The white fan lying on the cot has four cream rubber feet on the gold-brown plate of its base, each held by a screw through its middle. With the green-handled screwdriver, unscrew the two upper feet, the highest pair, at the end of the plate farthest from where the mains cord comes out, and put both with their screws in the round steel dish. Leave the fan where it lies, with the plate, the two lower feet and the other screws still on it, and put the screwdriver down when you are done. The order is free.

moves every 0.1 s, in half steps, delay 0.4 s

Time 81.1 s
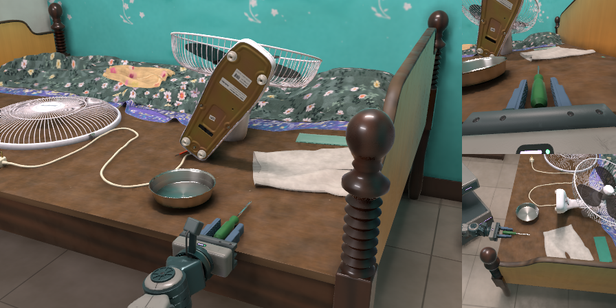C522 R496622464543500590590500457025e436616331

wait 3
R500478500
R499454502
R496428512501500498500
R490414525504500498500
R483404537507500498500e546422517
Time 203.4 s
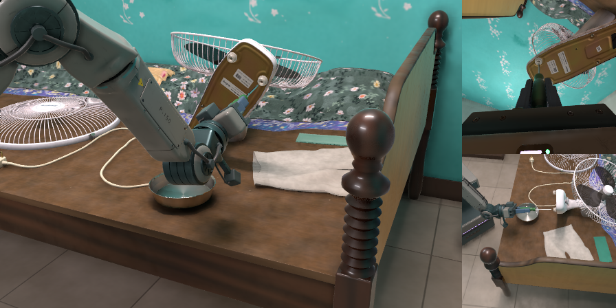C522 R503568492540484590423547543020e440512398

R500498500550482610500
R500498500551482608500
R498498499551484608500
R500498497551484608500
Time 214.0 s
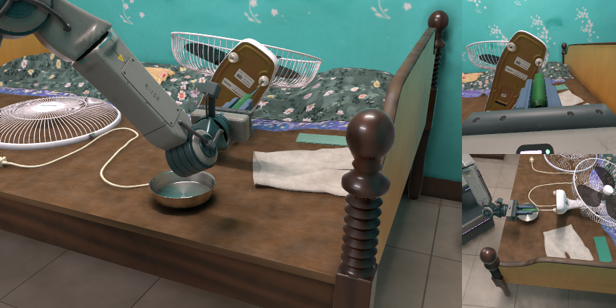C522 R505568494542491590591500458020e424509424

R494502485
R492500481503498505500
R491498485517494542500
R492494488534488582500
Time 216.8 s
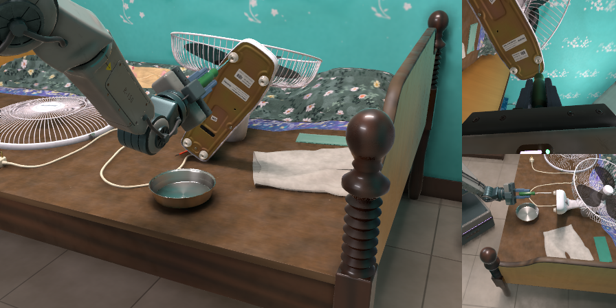C522 R487555497546484588447416512020e438506386

hold
R500502503
R501504506500498500500
R502504507
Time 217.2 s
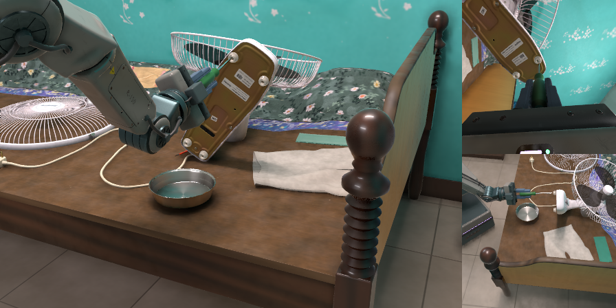C522 R487555498546484588457410506020e439507384

R501502506
hold
R502498501
hold
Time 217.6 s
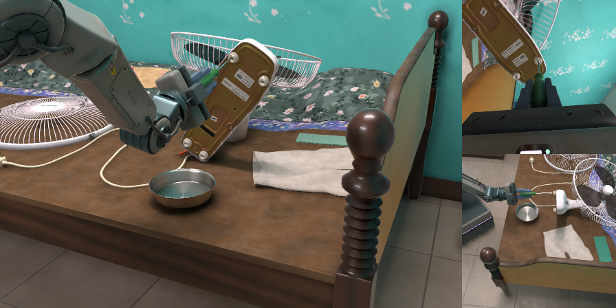C522 R487556499545485588457410506020e439508385

hold
hold
R500500500
R500500503
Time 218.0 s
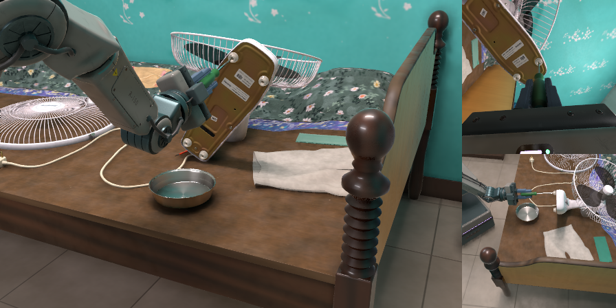C522 R488556499545485588457410506020e440508385

R502500507
R504498508498500499500
R505498509497502495500
R502498510494502488500
R501498508487504471500
R498498506475506451500
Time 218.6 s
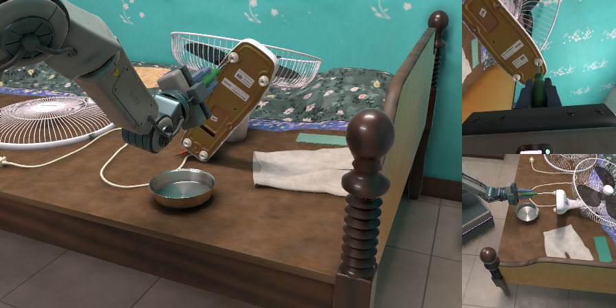C522 R488556500545485588457410506020e440509386

R496500505462512423500
R496500505453516400500
R497500507447516387500
R496500505444516385500
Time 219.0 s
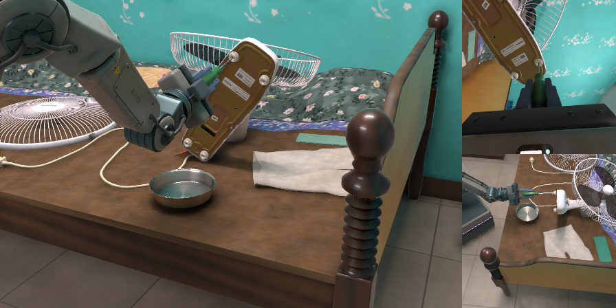C522 R489555501545484588445417512020e439508388

R495500506444516385500
R495500506444518385500
R496500505444518385500
R498500506444516385500
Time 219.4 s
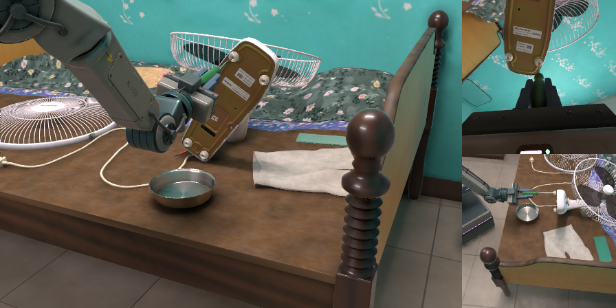C522 R488555501543482588411477539020e434504396

R499500504444516385500
R499500504445516383500
R497500503445516383500
R499500504447516385500
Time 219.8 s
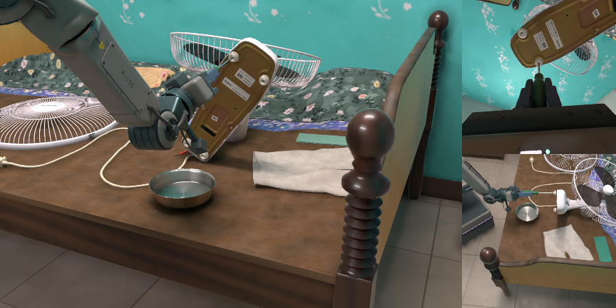C522 R488555501540483590433561542020e427500404

R499500504447516385500
R499500504447516385500
R499500504445516383500
R499500504447514382500
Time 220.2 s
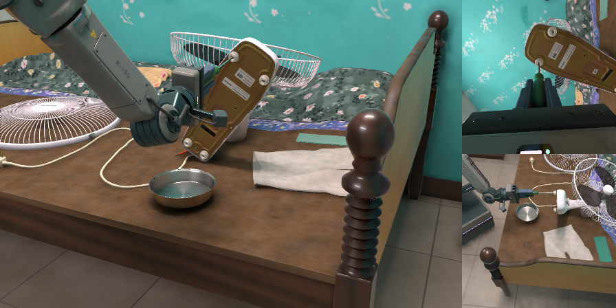C522 R488555501539487591505599512020e421498411

R499500504448514383500
R499500504452514391500
R499498504468508428500
R499498504486502470500
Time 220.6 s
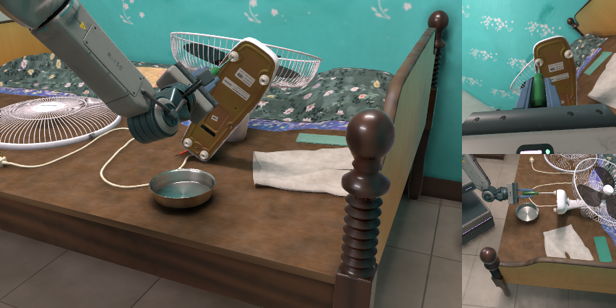C522 R488555501541490591573563474020e414497417

hold
hold
hold
R499500502
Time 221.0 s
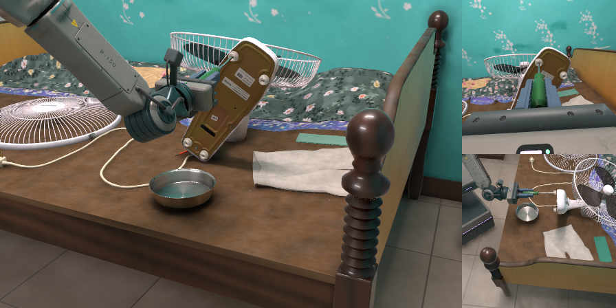C522 R489555501543491590590501457020e409497423

R502500501
R503500500
R503500500
R503500500
R503500500
R501500498
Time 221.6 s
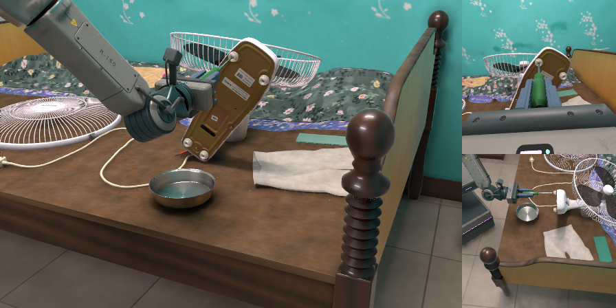C522 R489555501543491590590501457020e409497423

R503500497
hold
hold
R500500500501500498500
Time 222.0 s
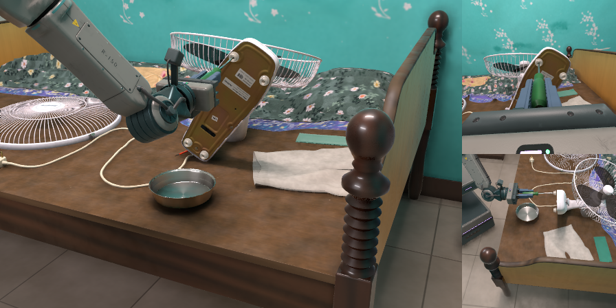C522 R489555500542491590591501458020e410497423

hold
hold
hold
hold
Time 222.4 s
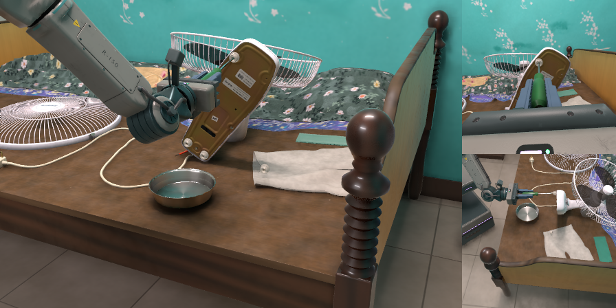C522 R489555500542491590591501458020e410497423

hold
R500498500
hold
hold
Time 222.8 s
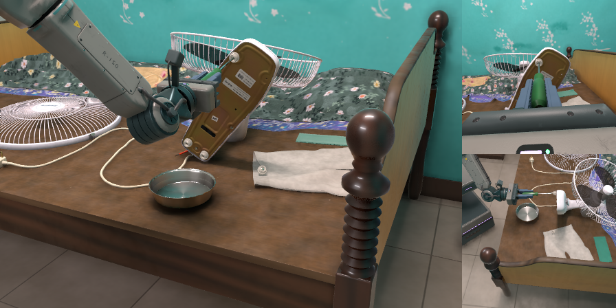C522 R489555500542491590591500458020e410498423

hold
hold
hold
hold
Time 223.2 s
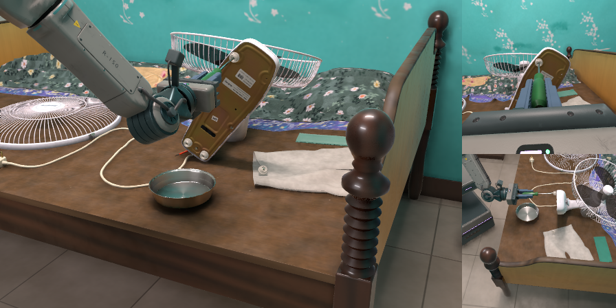C522 R489555500542491590591500458020e410497423

R498500499
R500500497
hold
hold
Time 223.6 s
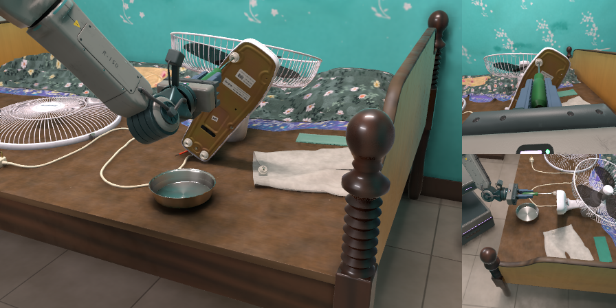C522 R489555500542491590591500458020e410497423

hold
R498502499
hold
R498502499
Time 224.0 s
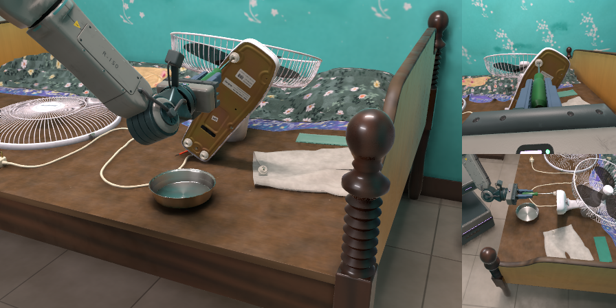C522 R489555500542491590591500458020e410497423

hold
hold
hold
R500500497
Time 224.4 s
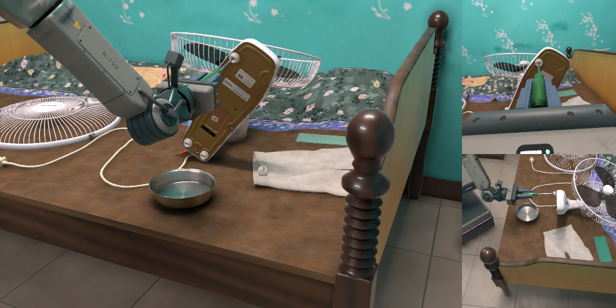C522 R489556500542491590591500458020e410498423

R499500494
R498500493
R498500493
R496500492
R496502489
R494502485
R491502480
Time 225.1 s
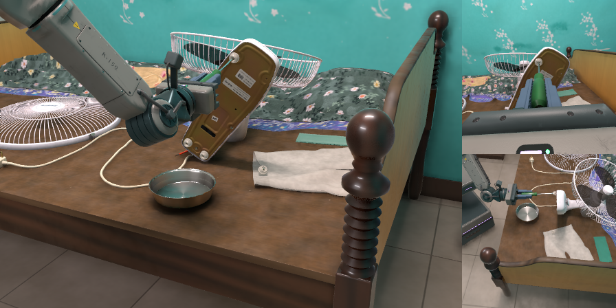C522 R489556499542491590591500458020e410497422

R486504470
R484510459
R492532450497500500500
R503556446496500502500
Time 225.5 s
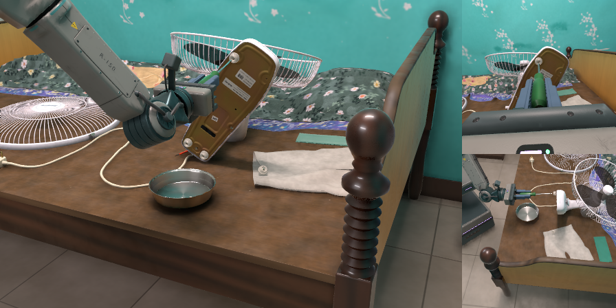C522 R488556497542491590591500458020e410497422

R514580447495500503500e547532502
R522590448495500503500
R525594451493500502500
R523594452492500504500
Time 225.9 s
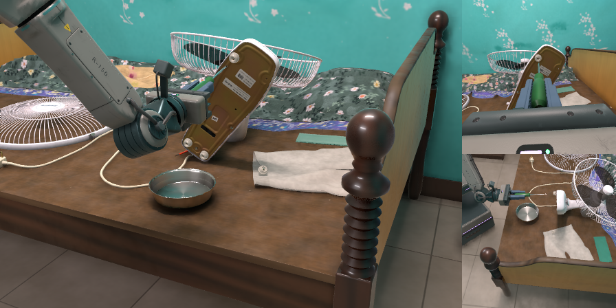C522 R485559489542491590591500458020e410495419

R525592451492500504500
R523592449492500504500
R522594454495500503500
R521594458495500503500
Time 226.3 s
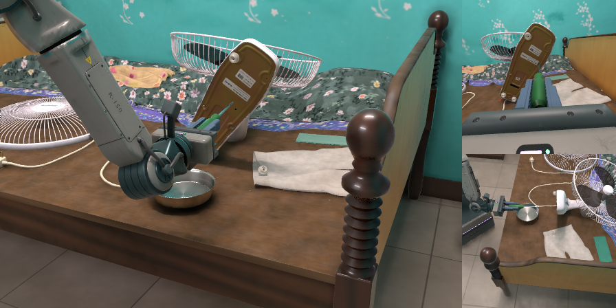C522 R489576479542496590591500458020e420503421

R518592471
R511584486496502502500
R506574499
R503560505
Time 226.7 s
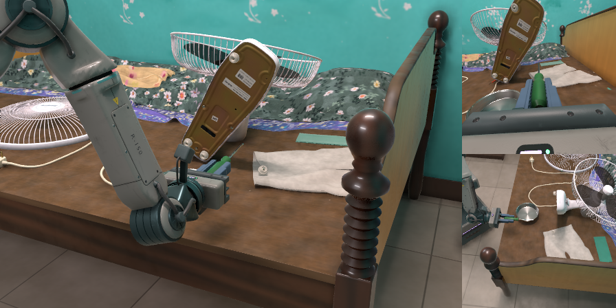C522 R494595469542501591591500458020e431516422

R503546505500500500500
R502530504
R502516501
hold
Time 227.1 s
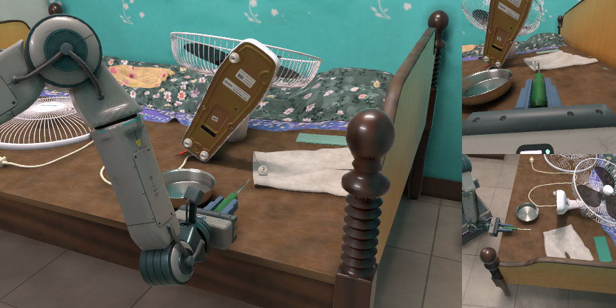C522 R497612465543504590590500457020e439529424

R500500500
hold
hold
R500500500
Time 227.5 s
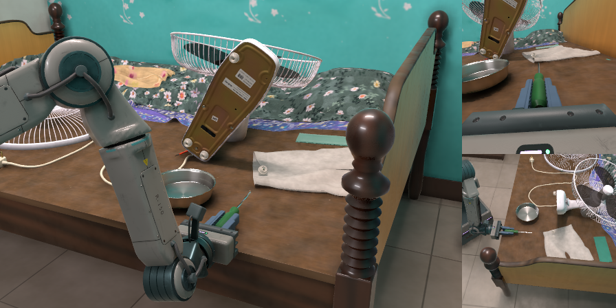C522 R497619466543504590590500457020e442536425

R500504500
R500506500
R500508500
R500506500
R500506500
R500506500
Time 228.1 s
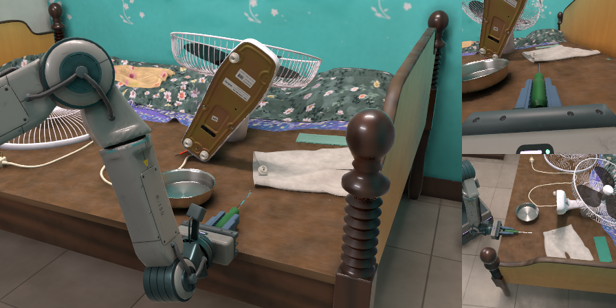C522 R497619466543504590590500457020e442536425

R500508500
R500508500
R500500500
hold
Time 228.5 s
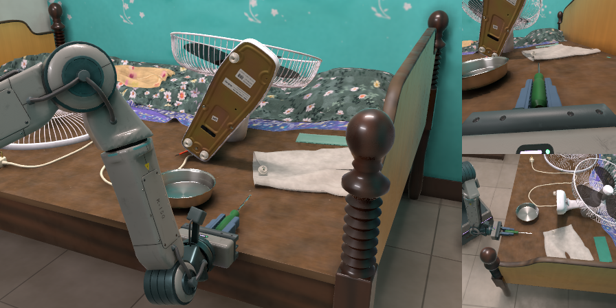C522 R497621466543504590590500457020e442537425

hold
hold
hold
hold
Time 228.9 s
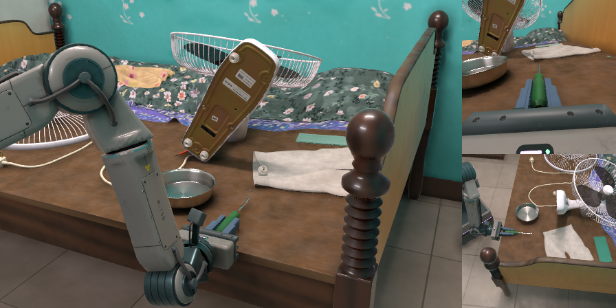C522 R497621466543505590590500457020e442538426

hold
R498498499500500500524
hold
hold
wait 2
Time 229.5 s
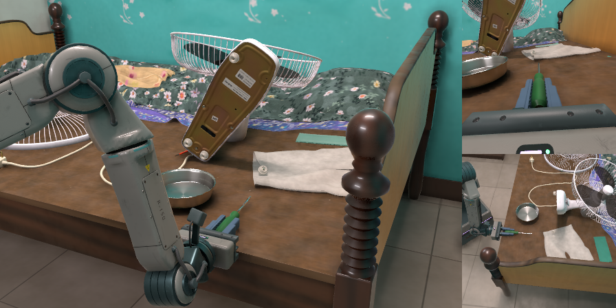C522 R497621466543504590590500457020e442538426

hold
R500478497
R498454496
R497422495
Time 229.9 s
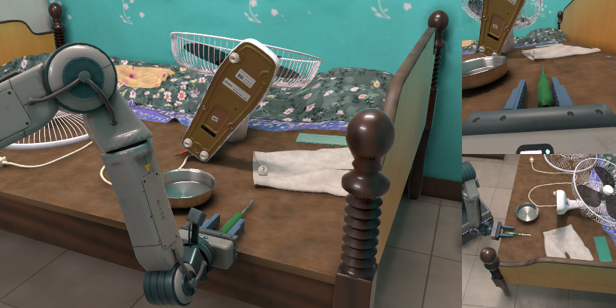C522 R497621466543504590590500457044e442538426

R496406499
R498394519504500498500
R496398543505498497503
R497408564507498498500
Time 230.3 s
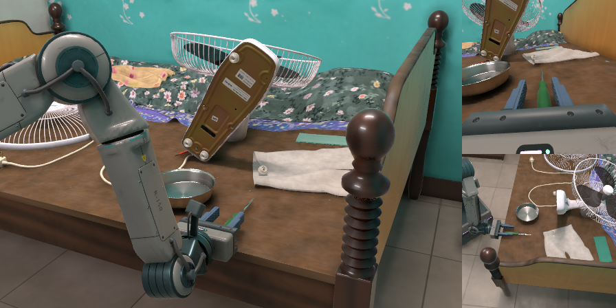C522 R497615465543504590590500457044e441534425

R495412576508500496494
R496418581508500496500
R496418581508500496493
R498418581508500496500
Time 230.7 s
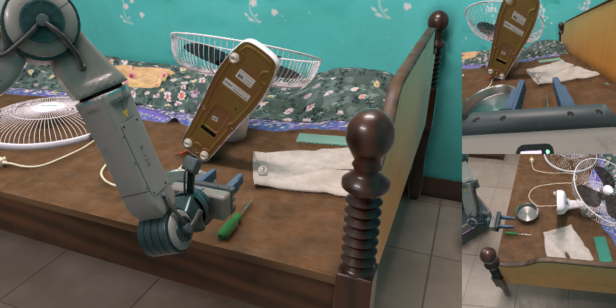C522 R496595471543501590591500457047e433518423

R494418583508500496500
R496416581508500496500
R496418581508500496497
R501424581507500495500
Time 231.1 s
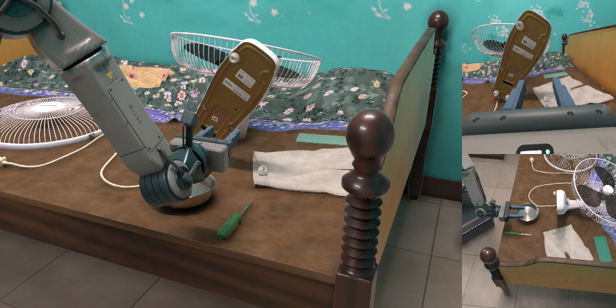C522 R495578487542495590591500458043e424510425

R505436579505500497500
R514454571504500498500
R520472560
R521486548
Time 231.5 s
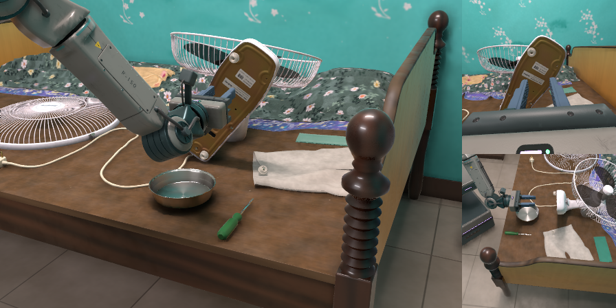C522 R495562504542489590591500458037e416505426

R515492535
R509496518
hold
hold
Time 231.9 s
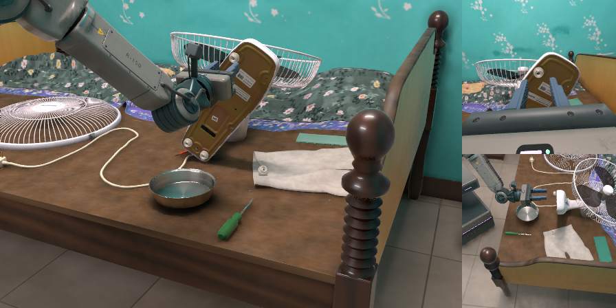C522 R498553518542487590591500458037e415506430

R500500500
hold
R503498505500500500503
R507498513
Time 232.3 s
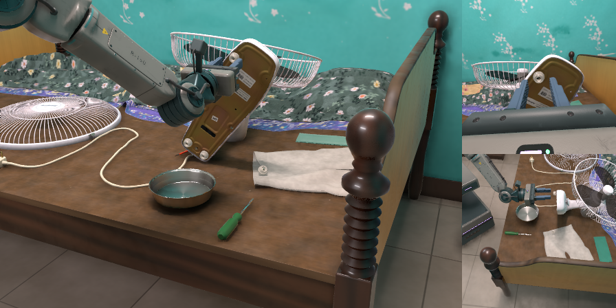C522 R499552521542487590591500458037e415508432

R509496520500500500495
R508496525500500500496
R510496523
R508498519500500500496
R506496512
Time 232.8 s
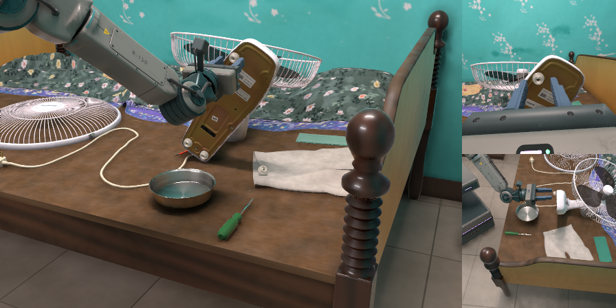C522 R500552523542487590591500458040e416509432

hold
hold
hold
hold
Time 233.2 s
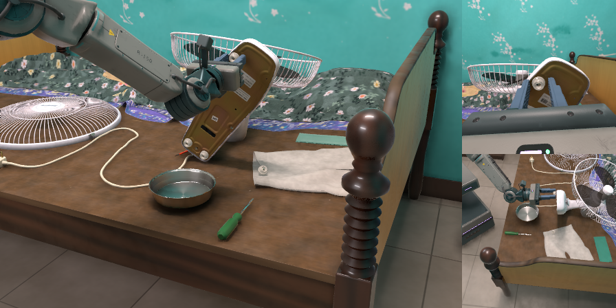C522 R502551527542487590591500458032e417511434

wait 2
R502500501500500500496
hold
R500500500500500500496
hold
R500500500500500500496
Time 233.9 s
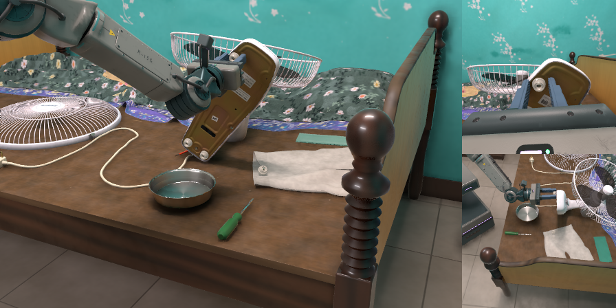C522 R502551527542487590591500458032e417512434

hold
R500500500500500500496
hold
R500500500500500500496
